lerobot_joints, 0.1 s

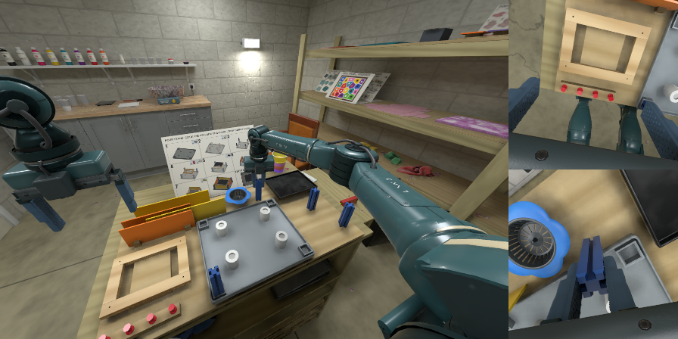R joints 84 30 -86 54 -95 88 43, 610 -264 113, 0 0 -100, -32 -95 0, 24. L joints 109 40 -92 100 -74 98 -119, 448 161 282, 0 0 -100, 0 -100 0, 110. Torso joints 408. Base. Head -23 33. Camera 112 -35 537, 77 -33 -54, -39 -92 0
{"right_j1.pos": 84.1, "right_j2.pos": 29.9, "right_j3.pos": -86.5, "right_j4.pos": 53.7, "right_j5.pos": -94.7, "right_j6.pos": 87.5, "right_j7.pos": 42.6, "right_grip.pos": 21, "left_j1.pos": 109.1, "left_j2.pos": 39.6, "left_j3.pos": -91.9, "left_j4.pos": 100.0, "left_j5.pos": -73.6, "left_j6.pos": 97.6, "left_j7.pos": -118.8, "left_grip.pos": 100, "t1.pos": 408.5, "forward.pos": 0.0, "left.pos": 0.0, "turn_left.pos": 0.0, "pan.pos": -22.9, "tilt.pos": 32.8}

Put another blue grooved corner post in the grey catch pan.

{"right_j1.pos": 87.7, "right_j2.pos": 29.7, "right_j3.pos": -85.6, "right_j4.pos": 56.7, "right_j5.pos": -93.7, "right_j6.pos": 91.7, "right_j7.pos": 44.4, "right_grip.pos": 9, "left_j1.pos": 109.1, "left_j2.pos": 39.7, "left_j3.pos": -91.9, "left_j4.pos": 100.0, "left_j5.pos": -73.6, "left_j6.pos": 97.6, "left_j7.pos": -118.8, "left_grip.pos": 100, "t1.pos": 408.6, "forward.pos": -0.1, "left.pos": -0.1, "turn_left.pos": 0.0, "pan.pos": -22.9, "tilt.pos": 32.8}
